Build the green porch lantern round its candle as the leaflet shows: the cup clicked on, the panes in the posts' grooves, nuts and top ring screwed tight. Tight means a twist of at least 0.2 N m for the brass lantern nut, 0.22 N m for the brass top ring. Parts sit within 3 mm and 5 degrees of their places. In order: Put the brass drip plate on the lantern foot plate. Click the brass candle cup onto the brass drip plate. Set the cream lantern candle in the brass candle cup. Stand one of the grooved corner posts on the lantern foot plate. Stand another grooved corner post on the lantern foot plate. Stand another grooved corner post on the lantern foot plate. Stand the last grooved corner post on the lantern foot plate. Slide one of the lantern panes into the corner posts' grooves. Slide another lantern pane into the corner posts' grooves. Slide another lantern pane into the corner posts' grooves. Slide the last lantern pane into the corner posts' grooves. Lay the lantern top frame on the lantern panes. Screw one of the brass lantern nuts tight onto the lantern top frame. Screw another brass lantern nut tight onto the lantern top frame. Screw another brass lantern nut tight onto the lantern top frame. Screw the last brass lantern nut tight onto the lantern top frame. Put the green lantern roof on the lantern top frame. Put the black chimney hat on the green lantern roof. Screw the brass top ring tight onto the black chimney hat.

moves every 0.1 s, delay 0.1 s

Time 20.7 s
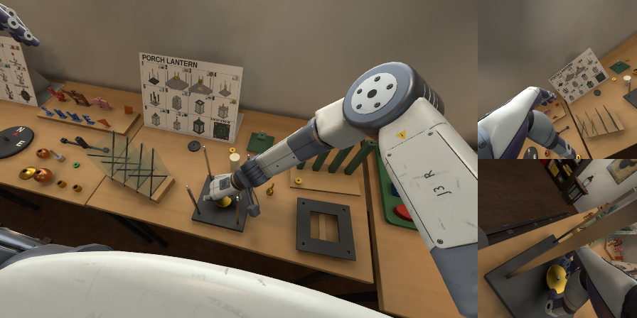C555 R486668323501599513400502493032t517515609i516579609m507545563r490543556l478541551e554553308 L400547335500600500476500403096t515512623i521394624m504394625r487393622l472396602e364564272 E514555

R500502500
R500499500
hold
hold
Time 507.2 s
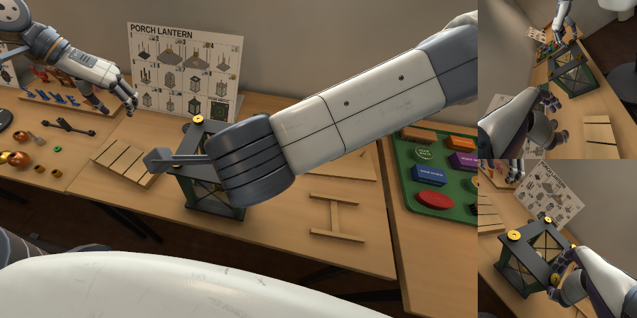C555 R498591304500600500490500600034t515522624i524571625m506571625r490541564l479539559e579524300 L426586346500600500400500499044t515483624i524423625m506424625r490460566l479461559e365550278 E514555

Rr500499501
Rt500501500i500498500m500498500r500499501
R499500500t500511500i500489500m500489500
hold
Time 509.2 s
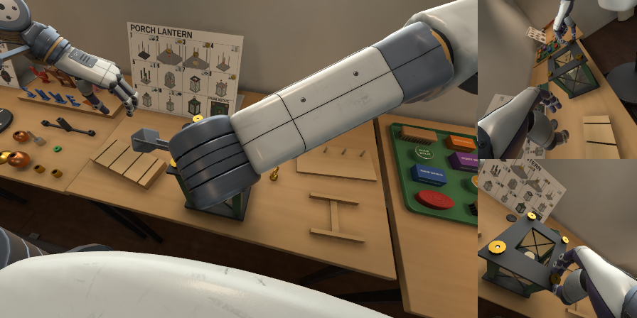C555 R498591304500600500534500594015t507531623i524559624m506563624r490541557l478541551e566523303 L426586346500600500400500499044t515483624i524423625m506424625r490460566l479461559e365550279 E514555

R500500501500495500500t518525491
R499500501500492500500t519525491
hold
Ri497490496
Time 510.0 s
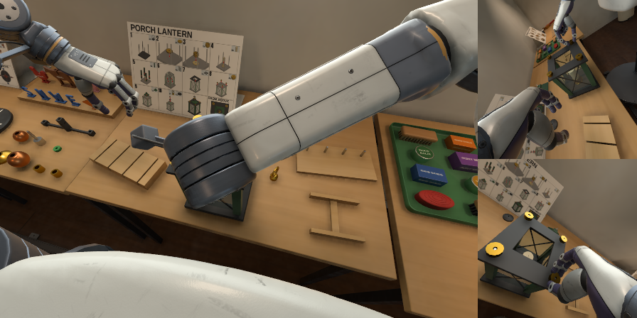C555 R498591304500600500535500594015t520531624i524561624m505562624r490543556l478542551e566522302 L426586346500600500400500499044t515483624i524423625m506424625r490460566l479461559e365550279 E514555

hold
Rt502515495i498494498m501493497
Rt501504499i500499499m500498499
Rt500498500i500502500m500501500
Rt501497500i500504500m499503500
Rt500494500i500507500m500507500r500500501l500500501
Rt498489500i500512501m501512501r500500503l501498503
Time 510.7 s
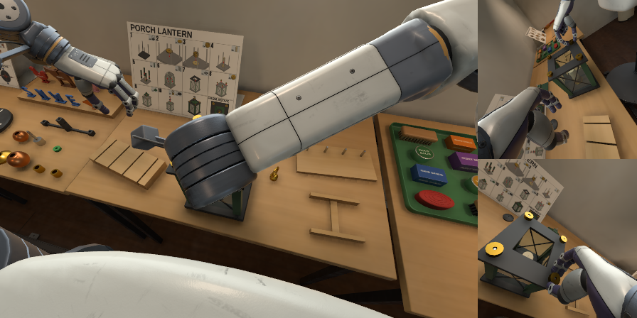C555 R498591304500600500535500594020t519528624i524563624m505564624r490543556l478542551e566522302 L426586346500600500400500499044t515483624i524423625m506424625r490460566l479461559e365550278 E514555

Rt496491500i500509501m501509501r500499503l501497504
Rt496495501r500498506l500499503
Rt498499500m501501500r500499504l501498503
Rt499501500m501500500r499500504l500500504
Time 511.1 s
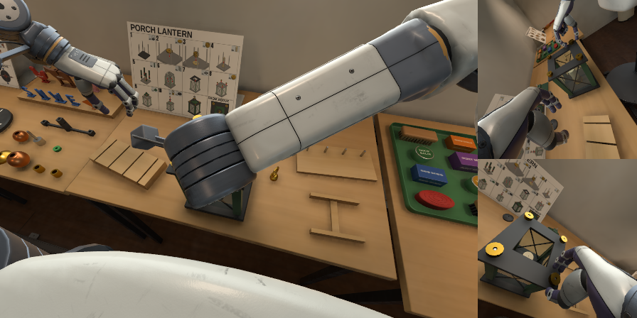C555 R498591304500600500535500594040t516519624i524574625m505574625r490542560l479539555e566522302 L426586346500600500400500499044t515483624i524423625m506424625r490460566l479461559e365550278 E514555

Rr500500502
Rr500500502l500501503
Rr500500502
Rr500500502
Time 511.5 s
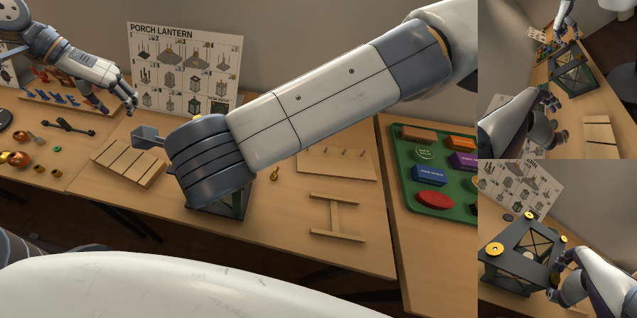C555 R498591304500600500535500594039t516519624i524574625m506574625r490541565l479539560e566522302 L426586346500600500400500499044t515483624i524423625m506424625r490460566l479461559e365550278 E514555

Rr500499501
Rt499502500i500498500m500498500r500499501
R500501500t500504500r500499500
R501502501t500501500i500499500m500499500
R501502501500488500500t500505499i500497499m500497499l500500499
R501501501500471500500t499500500i500499500m500499500l500499500
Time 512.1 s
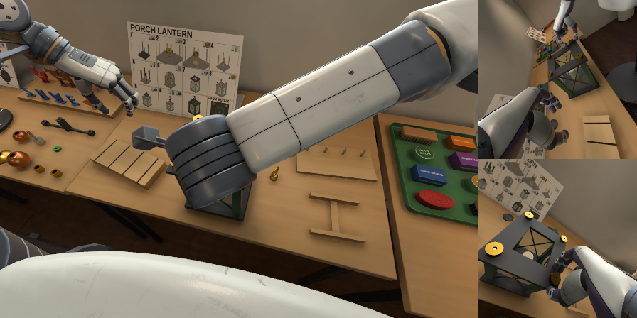C555 R498591304500600500530500596034t515522624i524572625m506572625r490540566l479539560e568523302 L426586346500600500400500499044t515483624i524423625m506424625r490460566l479461559e366550278 E514555

R501500500500460500500t500504500i500498500m500498500
R501500500500457501500t501509499i499496500m500496499r500500497l501500498e547506489
R501500500500469501500t500499500i500501500m500500501r500500501l501500500
R500499500500485500500i500502500m500501500r500500501
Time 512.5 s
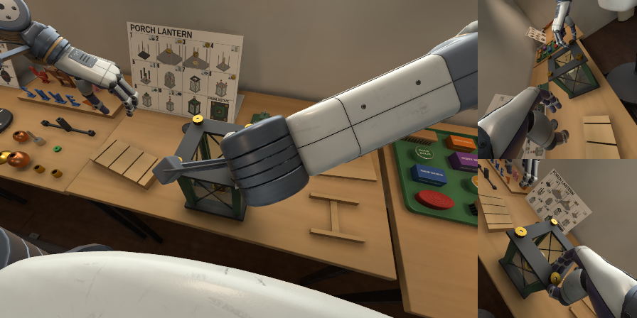C555 R498592304500600500477500597027t516527624i523569625m506569625r490540564l479539558e583525299 L426586346500600500400500499044t515483624i524423625m506424625r490460566l479461559e365550278 E514555

R499500500500496500500t499494501l500500501
Rt500497500m500501500
Rt500499500
Rt500509500i500493500m500492500
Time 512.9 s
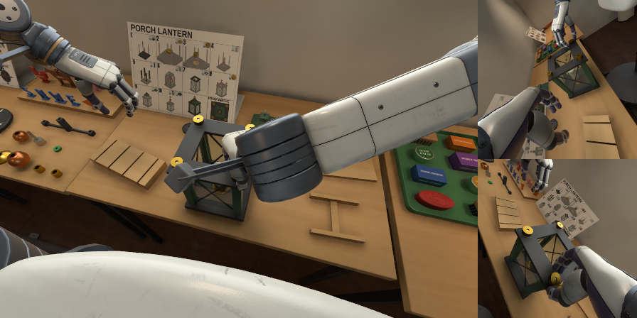C555 R498592304500600500473500596034t515522624i524572625m506571625r490540566l479539559e585525298 L426587346500600500400500499044t515483624i524423625m506424625r490460566l479461559e366550278 E514555

Rt500512500i500489500m500489500
Rt500506500i500494500m500495500
Rt501509497i499497499m500497498r500500499l500500499
Rt502520493i499494497m499494496r500500497l500500498
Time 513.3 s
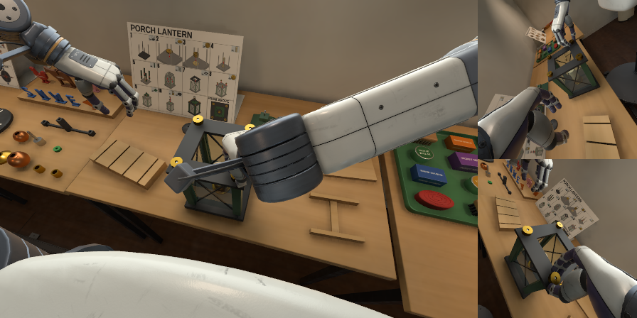C555 R498592304500600500474500596020t515528624i524564625m506564625r490540566l479539559e585525298 L426586346500600500400500499044t515483624i524423625m506424625r490460566l479461559e365550279 E514555

Rt504531487i498487495m499487494l501500497
R500499501500502500500r500500497
R499499502500509500500t504531487i498485495m500488495r500500497l501501497
R498499502500516500500r500500497
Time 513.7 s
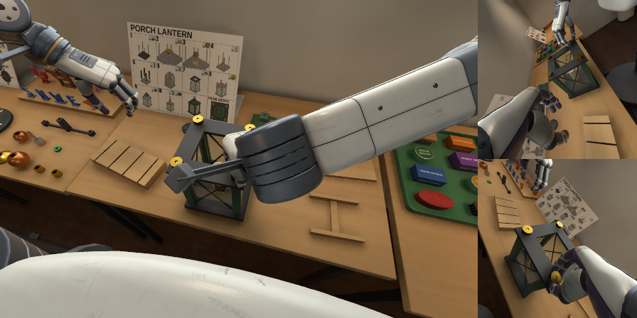C555 R498592304500600500478500598016t515531624i524563624m506561623r490540562l479539556e583525299 L426586346500600500400500499044t515483624i524423625m506424625r490460566l479461559e365550279 E514555

R498499502501519500500r500500497l500500498
R498499502501520500500r500500497l500500498
R498499502500520500500t507530488i498488496l500500498
R498499502500520500500t509529489i498490497m499489496r500501498l500501498
